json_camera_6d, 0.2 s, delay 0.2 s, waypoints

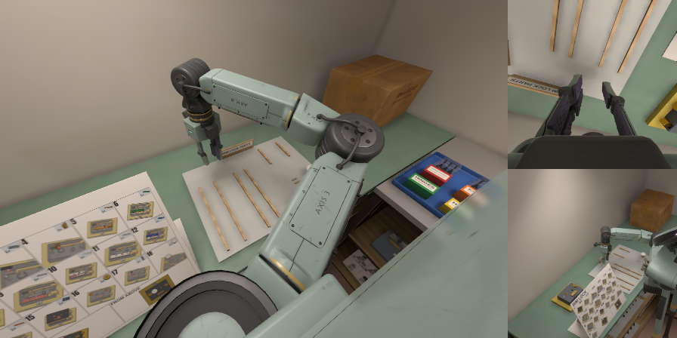R -140 -42 599, 0 67 74, -67 55 -50, 34. Base. Head -30 48. Camera 536, 0 -67 -74
{"arm": {"position": [-0.140, -0.042, 0.599], "rotation": [0.742, 0.499, -0.447, -0.670, 0.551, -0.497], "gripper": 0.034}, "base": [0.000, 0.000, 0.000], "head": [-0.524, 0.836]}

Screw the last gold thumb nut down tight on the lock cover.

{"arm": {"position": [-0.077, -0.047, 0.604], "rotation": [0.912, 0.303, -0.275, -0.410, 0.679, -0.609], "gripper": 0.034}, "base": [0.000, 0.000, 0.000], "head": [-0.524, 0.836]}
